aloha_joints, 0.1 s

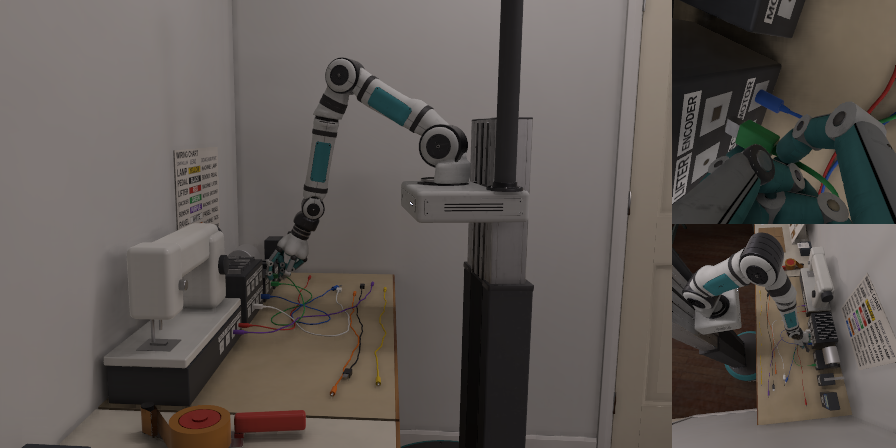R joints 24 50 120 -29 -15 -134, 539 -177 102, 42 -5 -90, -69 63 -35, 23, tips 0 25 113, 7 -4 131, -16 -19 81, -7 7 130, -28 -9 148. Torso joints 814. Base. Camera 384 1657 561, -1 -99 -15, -100 1 0
[0.420, 0.864, 2.092, -0.508, -0.270, -2.342, 0.15, 0.000, 0.025, 0.113, 0.007, -0.004, 0.131, -0.016, -0.019, 0.081, -0.007, 0.007, 0.130, -0.028, -0.009, 0.148, 0.814, 0.000, 0.000, 0.000]

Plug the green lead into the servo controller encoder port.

[0.419, 0.870, 2.074, -0.560, -0.256, -2.286, 0.05, 0.000, 0.028, 0.107, 0.001, 0.000, 0.125, -0.013, -0.017, 0.092, -0.001, 0.001, 0.125, -0.028, -0.009, 0.147, 0.814, 0.000, 0.000, 0.000]
